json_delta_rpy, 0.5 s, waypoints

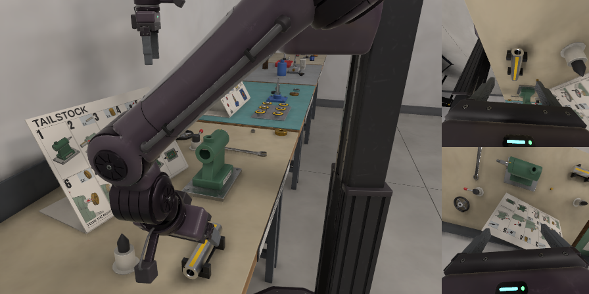R 470 -120 376, 0 -1 -100, -10 100 -1, 110. L 303 324 113, -18 -63 -76, 96 -27 -1, 89. Base. Camera 212 817 494, 6 -92 -38, -100 -7 0

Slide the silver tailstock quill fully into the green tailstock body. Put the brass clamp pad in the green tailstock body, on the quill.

{"right": {"position": {"x": -37.4, "y": 79.8, "z": -90.5}, "rotation": {"roll": 0.4, "pitch": 0.0, "yaw": 7.9}, "grip": 0.65}, "left": {"position": {"x": -1.5, "y": -9.1, "z": -47.2}, "rotation": {"roll": 0.5, "pitch": -0.4, "yaw": 0.0}, "grip": 0.48}, "base": {"forward": 0.1, "left": 0.0, "turn_left": 0.0}}
